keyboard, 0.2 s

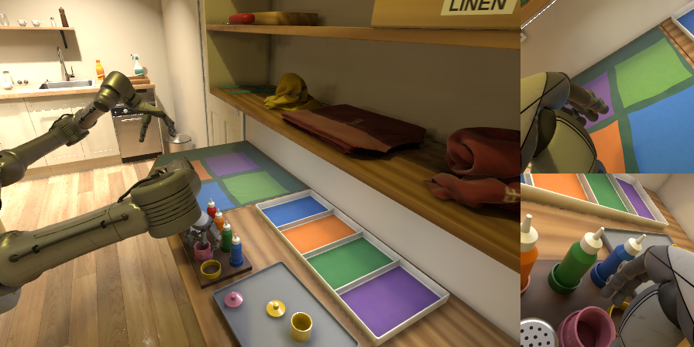R -176 619 710, 0 100 0, 96 0 -28, 70, tips 12 8 134, 26 94 136, 7 94 135, -11 44 71. L -399 396 1069, 0 100 0, -78 0 -62, 104, tips 9 10 133, 25 -112 135, 7 -113 135, -11 -113 131. Base. Camera 699, 1 46 89, 100 -2 0

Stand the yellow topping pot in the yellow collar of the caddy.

R> r22 w1
